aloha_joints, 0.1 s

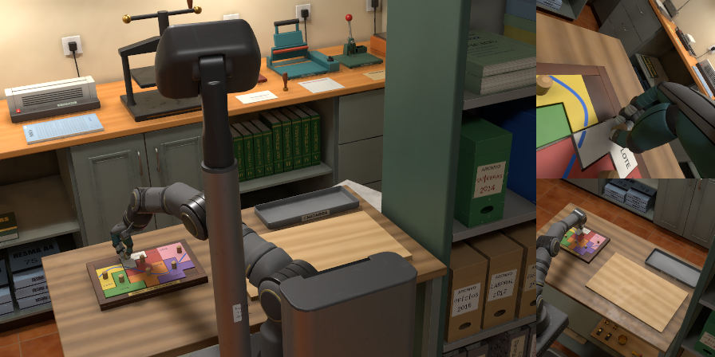R joints -21 66 -13 47 31 33 -31, 680 208 891, 2 -2 -100, 87 49 0, 6, tips 13 30 104, 18 48 105, 4 48 105. Torso joints 570. Base. Camera -919 430 1851, 84 -33 -44, -39 -92 -5
[-0.370, 1.154, -0.226, 0.827, 0.539, 0.573, -0.543, 0.07, 0.013, 0.030, 0.104, 0.018, 0.048, 0.105, 0.004, 0.048, 0.105, 0.570, 0.000, 0.000, 0.000]

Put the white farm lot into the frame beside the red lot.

[-0.369, 1.166, -0.225, 0.815, 0.539, 0.572, -0.541, 0.00, 0.012, 0.035, 0.102, 0.018, 0.047, 0.104, 0.004, 0.045, 0.103, 0.570, 0.000, 0.000, 0.000]
